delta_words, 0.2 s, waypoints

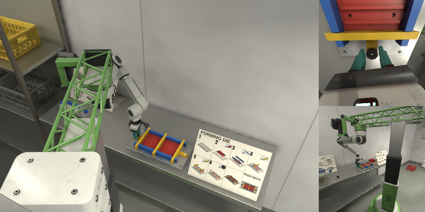R -175 1427 1353, 0 100 0, -30 0 -95, 40. Base. Camera 1475, -1 65 76, 100 1 0

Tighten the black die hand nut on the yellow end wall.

R left 1 near 1 tipaway 0 B500500500
